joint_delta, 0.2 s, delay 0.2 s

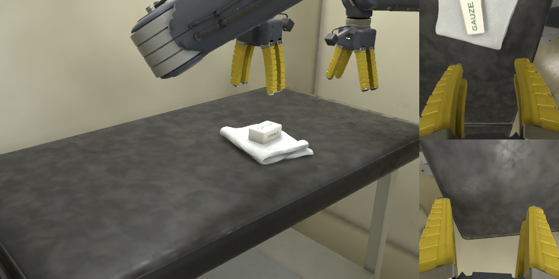R joints 60 29 -76 97 100 -111 11, 566 -125 134, 0 0 -100, 100 0 0, 110. L joints 47 39 -56 114 111 -134 42, 506 214 185, 0 0 -100, -93 -36 0, 81. Camera -363 757 474, 83 -40 -38, -44 -90 0

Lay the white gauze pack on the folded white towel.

done
